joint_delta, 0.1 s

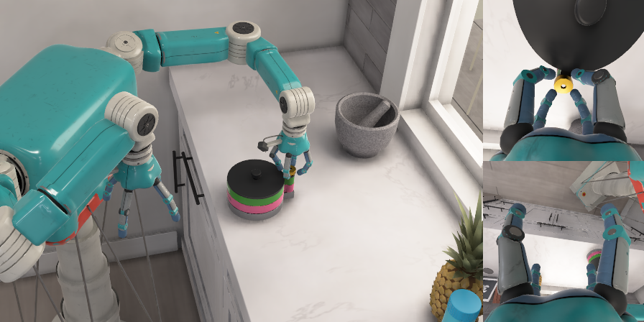R joints 104 69 -57 110 -57 110 162, 350 -232 360, 0 0 -100, 0 100 0, 126, tips 0 -73 123, 72 0 123, 0 72 123, -72 0 123. L joints 75 56 -68 89 -91 89 -129, 509 264 99, -1 0 -100, -100 -5 1, 37, tips 0 26 123, 25 0 123, 0 -25 123, -25 0 123. Torso joints 507. Base. Camera 839 -1039 1284, -25 71 -66, 94 35 2

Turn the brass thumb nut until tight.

L500501499504496498493495t500496500i497500500m500504500r504500500 B500500500
